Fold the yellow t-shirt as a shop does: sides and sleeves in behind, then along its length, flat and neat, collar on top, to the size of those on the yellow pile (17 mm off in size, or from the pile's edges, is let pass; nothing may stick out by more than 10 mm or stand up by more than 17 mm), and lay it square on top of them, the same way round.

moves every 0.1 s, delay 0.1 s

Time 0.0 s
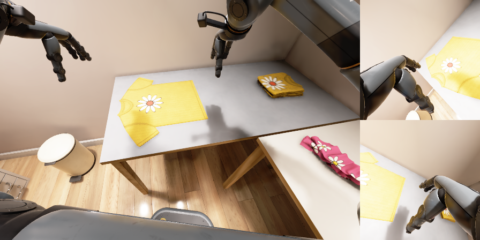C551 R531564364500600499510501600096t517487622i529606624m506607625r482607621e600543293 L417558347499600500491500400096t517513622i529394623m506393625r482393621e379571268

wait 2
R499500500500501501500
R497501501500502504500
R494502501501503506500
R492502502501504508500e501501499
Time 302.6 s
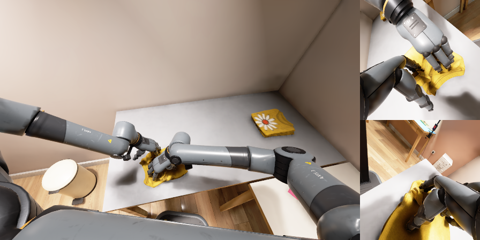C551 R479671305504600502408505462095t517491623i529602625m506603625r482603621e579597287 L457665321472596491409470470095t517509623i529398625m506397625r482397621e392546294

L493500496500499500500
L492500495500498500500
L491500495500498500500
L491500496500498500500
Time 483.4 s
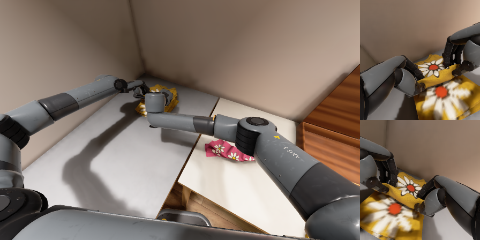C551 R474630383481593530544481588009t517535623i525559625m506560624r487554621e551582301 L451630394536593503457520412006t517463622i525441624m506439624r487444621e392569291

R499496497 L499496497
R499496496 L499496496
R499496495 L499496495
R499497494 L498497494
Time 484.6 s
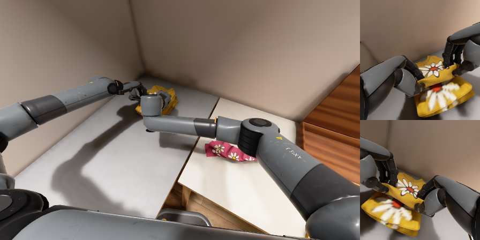C551 R472626375481593530544481588009t517535623i525559625m506560624r487554621e553583301 L449627386536593503457520412006t517463622i525442624m506439624r487444621e386565285

R498500493 L499500494
R498500493 L499500494
R498500494 L498500493
R498500494e501498501 L498500493
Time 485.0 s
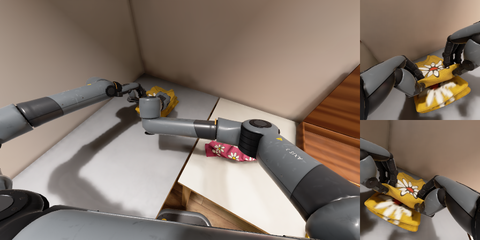C551 R471626373481593530544481588009t517535623i525559625m506560624r487554621e553583300 L449627384536593503457520412006t517463622i525442624m506439624r487444621e385564283

R498500493 L499500494
R499501494 L499500494
R498501494 L498500494
R498501494 L498501494
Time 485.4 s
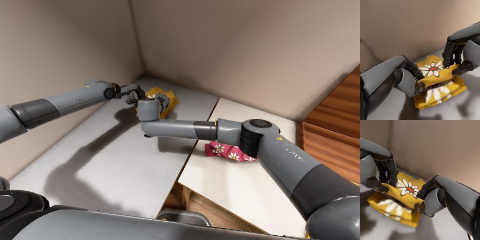C551 R470627370481593530544481588009t517535623i525559625m506560624r487554621e553583300 L448627381536593503457520412006t517463622i525441624m506439624r487444621e383563281

R499500496
hold
hold
R500500500
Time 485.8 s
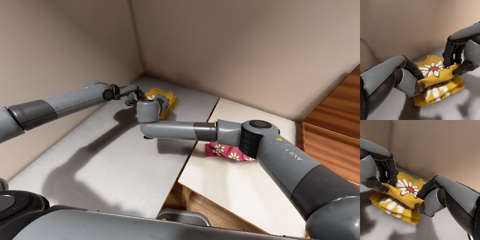C551 R470627369481593530544481588009t517535623i525559625m506560624r487554621e553584300 L448627380536593503457520412006t517463622i525442624m506439624r487444621e383562280

hold
R500502500 L500502499
R500504500 L500504499
R500505500 L500506500
R500505500 L500505500
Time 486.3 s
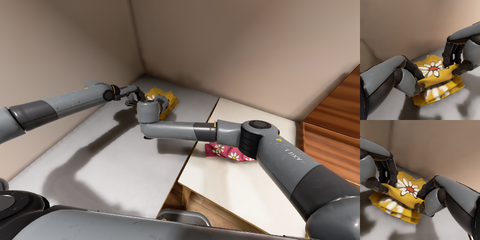C551 R470628369481593530544481588009t517535623i525559625m506560624r487554621e553584300 L448628380536593503457520412006t517463622i525442624m506439624r487444621e383563280

R500505499 L500505500
R500505499 L500505500
R500505500 L500505500
R501506500 L500505500
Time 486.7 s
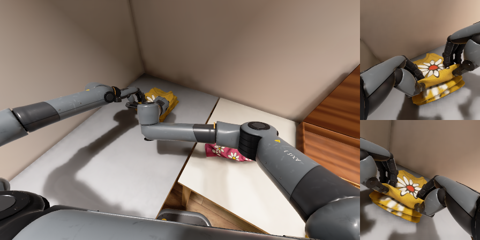C551 R470630369481593530544481588009t517535623i525559625m506560624r487554621e553585300 L448631380536593503457519412006t517463622i525442624m506439624r487444621e383564280

R501506500 L500505500
R500505500 L500504500
L501503500
R500501500
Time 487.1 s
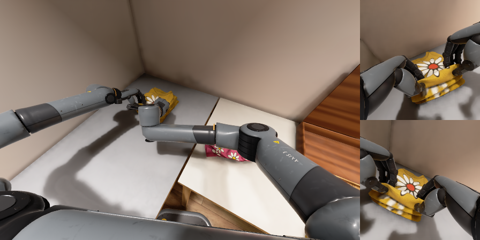C551 R470632369481593530544481588009t517535623i525559625m506560624r487554621e553586299 L447633380536593503457520412006t517463622i525442624m506439624r487444621e383565280

Ri500498499
L500500500
hold
R500500499501500499500t500503500m500499500r500501500 L499500499501500499500
R499500497502500499500t500499500i500501500m500501500r500505500 L498501498502500499500
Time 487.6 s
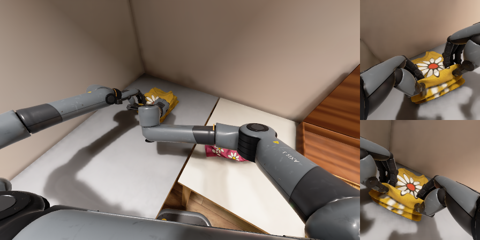C551 R470633369481593530544481588009t517535623i525559624m506560624r487554621e552586299 L448633380536593503457520412006t517463622i525442624m506439624r487444621e383565280

R498500497500500500500t500498500i500502500r499507500 L498501497500500500500t500498500i500502500r500499500
R499500498498500501500t500497500i500502500m500502500 L499500498498500501500t500502500i500498500m500499500r500495500
R499500499497500501500t500496500i500504500m500503500r500505500 L499500499497500502500t500506501i500496500m500497500r499493500
R500500499497500501500i500503500 L499500499496500502500i500496500m500498500
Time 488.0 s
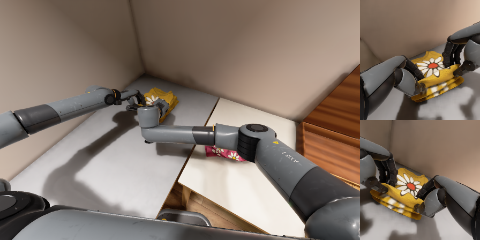C551 R469633368481594530544481588014t517532623i525561625m506562625r486561621e552586299 L447633379536593503457519412009t517465623i525440624m506439624r486442621e383565280

R499500498497500502500t500496500i500503500m500504500r500504500 L499500498497500501500t500507501i501494500m500496500r499494500
R499500498497500502500t500498500 L500499498497500501500t500504500i500497500r500495500
Rt500497500i500503500m500503500r500504500 L500499498t500504500i500496500m500495500r499494500
R500499499498500501500 L500500499498500501500
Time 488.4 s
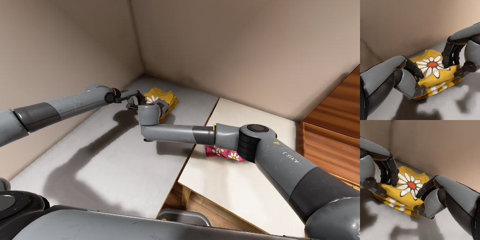C551 R469633367479594525544486589021t517528623i525565625m506566625r486565621e553587299 L446633378534594499456514411020t517472623i525435624m506434624r486435621e383564280

R500499498497500501500t500497500i500504500m500502500r500504500 L499500498497500502500t500504500i500496500m500496500r500496500
R499499498i500502500r500502500 Lt500503500m500498500r500498500
R499499498t500496500i500504500m500503500r500504500 L499499498t500504500i500496500m500496500r500497500
R499497498t500498500i500502500m500501500r500501500e501496502 L499497498m500498500
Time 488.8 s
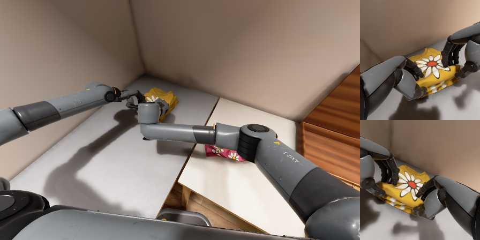C551 R468632366478595523544489589027t517525623i525569625m506569625r485569621e553587299 L446633377532595496456511411028t517475623i526431624m506430624r485431621e383563281

R499494498502500499500t500495500i500505500m500504500r500504500 L499494498502500499500t500505500i500496500m500497500r500496500
R499491498504500499500t500498500i500501500m500502500r500502500 L499492498503500498500t500503500
R499490498503500499500t500495500i500505500m500505500r500505500 L499490498503500498500t500505500i500496500m500496500r500496500
R500490499502500498500t500498500i500501500m500502500r500502500 L500489499503500499500t500502500i500498500m500498500r500498500
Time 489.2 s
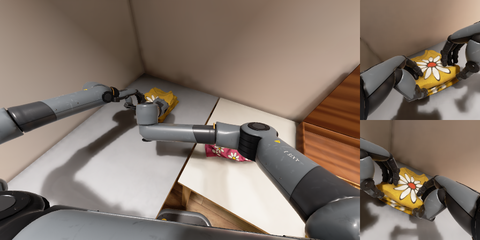C551 R468630365479594526544485589034t517521623i526572625m506572625r485572621e553585299 L446630376534594499457514411036t517479623i526427624m506427624r485427621e382562279

R500489500t500495500i500505500m500505500r500505500 L501489499t500504500i500496500m500496500r500496500
R500489501500500500500t500498500i500501500m500501500r500501500 L501489500t500502500i500498500m500498500r500498500
R501488502499500501500t500494500i501506500m500506500r499506500 L501488502499500500500t500506500i501495500m500495500r500495500
R502488502498500502500t500498500i500501500m500501500r500501500 L501488503497500501500t500502500i500498500m500498500r500498500e502492506
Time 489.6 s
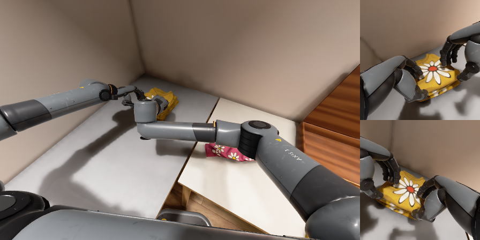C551 R468625366480594527544484588042t517517623i526576625m506576625r485576621e553584300 L446626377534594501457516411043t517483623i526423624m506423624r485423621e381560278

R502489503496500502500t500494500i501506500m500506500r499506500 L502489504496500502500t500507500i501493500m500494500r499493500
R502491504495500502500t500499500i500501500m500501500r500501500 L503491504495500503500t500502500i500498500m500499500r500498500
R502493505494500503500t500494500i501507500m500506500r499506500e503492503 L503493504494501503500t500507500i501494500m500494500r499494500
R503495505494500503500t500499500i500501500m500501500r500501500e503494502 L503494505494501503500t500501500i500499500m500499500r500499500
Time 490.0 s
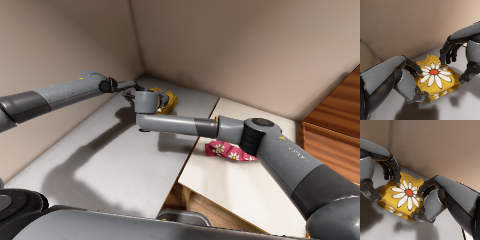C551 R469620367477595521544491589051t516513623i527580625m506581625r484581621e554582301 L446621378531595494456509411053t517488623i527418624m506419624r484418621e382557280

R504495506494500503500t500493500i501506500m500506500r499506500 L503495506494500503500t500506500i501494500m500493500r499494500
R504497507495500503500t500498500i500501500m500501500r500501500 L504496507495500502500t500501500i500499500m500499500r500499500
R505497509496500502500t500493500i501506500m500507500r499506500 L505497508496500502500t500506500i501494500m500493500r499494500
R505497509496500502500t500499500i500501500m500502500r500502500 L505498509496500502500t500501500i500499500m500499500r500499500
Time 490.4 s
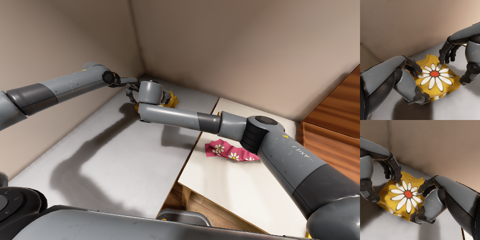C551 R470619370473595513544500590060t516508624i527585625m506585625r484585621e555581302 L448619381528595486456500410061t516492623i527414624m506414624r484414621e385558285

R505497510t500494500i501506500m500507500r499507500 L505498509t500507500i501494500m500494500r499494500
R505498509499500501500t501492500i501508500m500507500r499508500 L505498509498500501500t500507500i501493500m500493500r499493500
R503499506499500500500 L504498506
R501500502
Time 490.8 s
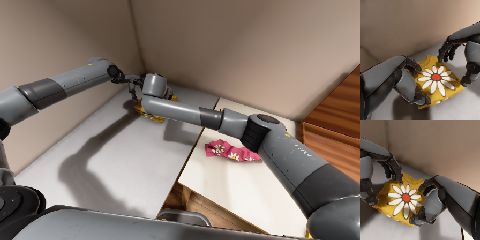C551 R472618374471595510544504589075t517501624i528593625m506593625r483593621e555580302 L450619384526595482456495410076t516499624i528407625m506407625r483407621e389559290

Ri500501500r500501500 Lm500499500
hold
hold
hold
L500500500
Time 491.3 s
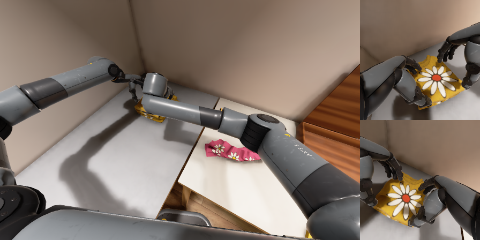C551 R472618374471595510544504590080t517498624i528595625m506595625r483595621e555580302 L450619385526595482456495410080t516501623i528405624m506405625r483405621e389559291

L499500500
hold
hold
hold
R504496498501499499500i500501500m500502500r500501500 L499497500501500500500t501502500i500499500m500499500r500499500
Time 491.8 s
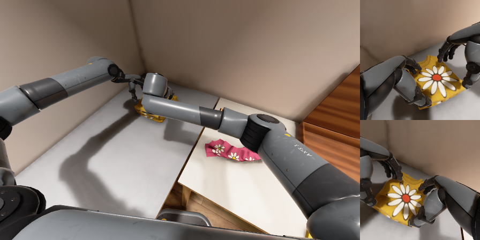C551 R472618374471595510544504590080t517498624i528595625m506595625r483595621e555580302 L450619385526595482456495410080t516501623i528405624m506405625r483405621e389559291

R507492497501498498500t500499500i500502500r500502500 L499494500502500499500i500498500m500498500r500498500
R508491497501497498500 L499493499503500499500t500502500
R508492497501497498500t500498500m500502500r500502500 L499493498503500499500t500502500i500498500m500498500r500498500
R509493497501497498500 L498494498503500499500t500502500m500498500r500498500
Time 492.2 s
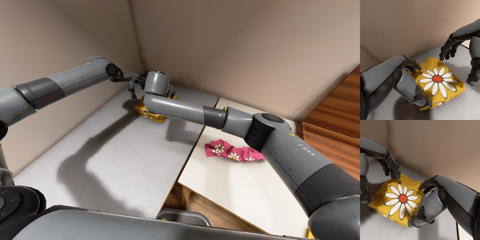C551 R475615373473596510542502591083t517497624i528597625m506596625r483597621e557579302 L449616385527595486456499410084t517504623i528403624m506403625r483403621e388559290

R509493498502496497500t500498500i500501500m500502500 L499495498504500499500t500502500i500498500m500498500r500498500
R509494498502496497500r500501500 L499495498504500499500m500498500r500498500
R509495498502496498500t500499500i500501500m500501499r500501500 L499494498505500499500t500502500i500498500m500498500r500498500
R510497498502495498500i500501500r500501500e514496500 L499494498505500499500m500498500
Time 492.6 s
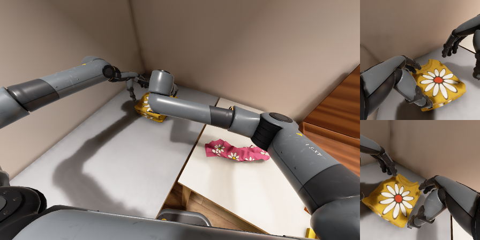C551 R479613372477597512536498593087t517495623i528598625m506598625r483598621e562579302 L449614384528596491456505411088t517506623i528401624m506401625r483401621e386557287

R511498499502495497500t500499500i500501500m500501500r500501500 L499495498505500499500t500502500i500498500m500498500r500498500
R511499499502495497500r500501500 L500495498505499499500m500498500
R511499500502495498500t500499500i500501500m500502500r500501500 L499496498506499500500t500501500i500498500m500498500r500498500
R512500501502494498500m500501500r500501500 L499497497506499500500t500501500r500498500
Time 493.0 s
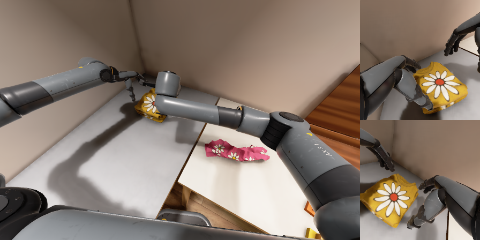C551 R484612371479597513529493595089t517494623i528599625m506599625r483599621e568577302 L448612384529596499457512411093t516508623i529398624m506398625r483399621e384556284

R512500501502494497500t500499500i500501500m500501500r500501500 L500496496507499501500t500502500i500499500m500498500r500498500
R513500502502494497500r500501500 L500496496508499501500i500499500
R514500504503493498500m500501500r500501500 L500497496509498502500t501502500i500499500m500498500r500498500
R515501504503492498500r500501500 L500497496510498502500i500499500
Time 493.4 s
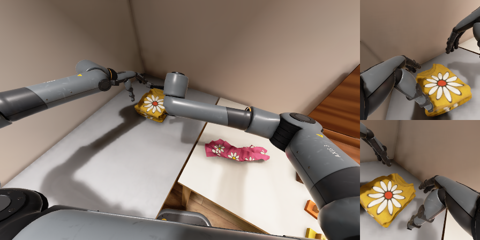C551 R489612373482597515520489597092t517493623i529601625m506601625r483600621e574577301 L448610383528596510458522412096t516510622i529396624m506397625r482397621e382554280

R515501505503492497500t500499500i500501500r500501500 L500497496510498502500t500502500i500499500m500498500r500498500
R515500505503492497500 L500497496511498503500m500498500
R516501506503492497500m500501500r500501500 L501498495511498503500t500502499i500498499m500498500r500498500
R517501507503492497500e518492495 L502499495512498503500
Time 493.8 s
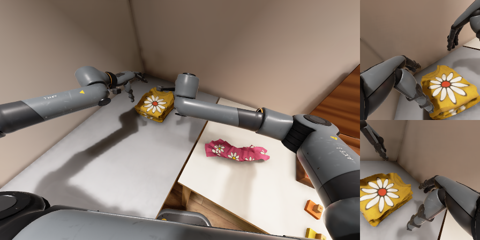C551 R496612375484597517507484598093t516492623i529602625m506601625r483601621e581576299 L448608381523594526459534415096t517512622i529396624m506394625r482394621e379556274

R516501506503492498500e517492495 L501499496512497503500m500499500
R510500504502494499500e510497496 L500499497
L500499499503499500500
L500500501501500500500
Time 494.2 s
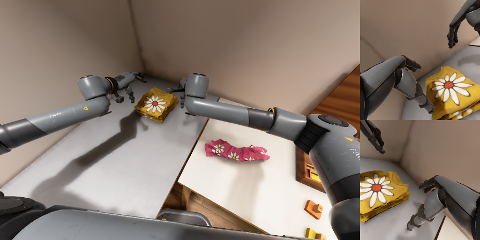C551 R501613377485597519497480598094t516492623i529602625m506602625r482602621e587574297 L448607380519590539460543419096t517513622i529398625m506393625r482393621e378564269

hold
hold
Lt500501500
Lt517490503i501491497m500497499
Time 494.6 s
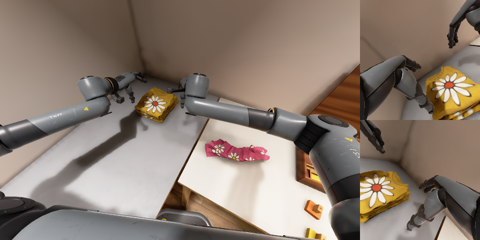C551 R501613377485597519497480598094t516492623i529602625m506602625r482602621e588574296 L448608380519590539460544419096t517513622i529398625m506393625r482393621e378565269

Lt548462497i502481491m500488497r499493497
Lt560431480i504468480m500474492r498485494
Lt539412460i504468477m500462482r497473485
Lt500419455i503475478m500471484r497471480
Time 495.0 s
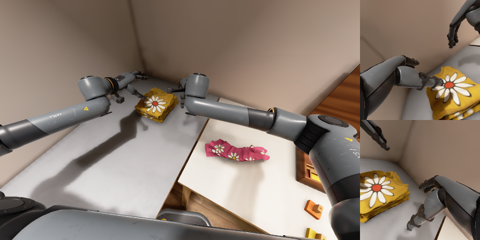C551 R501613377485597519497480598094t516492623i529602625m506602625r482602621e588574296 L448608380519590539460544419075t574466614i531376614m506374620r481382617e378565269

Li501488488m500483487
Li501495494m500492492r499489489
hold
L500502499t493496498
